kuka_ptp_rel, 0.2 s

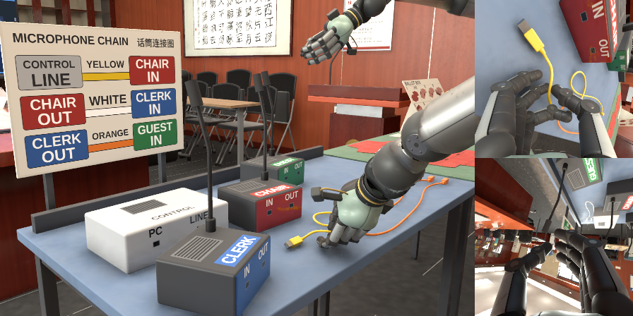R joints 115 47 -101 105 -45 -5 9, 692 -109 1157, 66 45 -60, -69 68 -25, 4, tips 0 -12 145, 23 10 147, 0 10 147, -23 10 147. L joints 86 85 -125 115 -12 1 -134, 490 325 812, 52 -47 -71, 25 -71 65, 0, tips 0 4 142, 23 -27 147, 0 -12 148, -23 20 112. Torso joints 706. Base. Camera 305 1112 1135, 44 -87 -22, -89 -45 0

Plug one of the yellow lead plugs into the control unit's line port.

R: PTP_REL {A1 -0.04, A2 -0.01, A3 -0.02, A4 -0.08, A5 0.04, A6 0.04, A7 -0.05}
L: PTP_REL {A1 -0.88, A2 0.78, A3 -0.26, A4 -2.84, A5 1.60, A6 7.51, A7 -5.24}
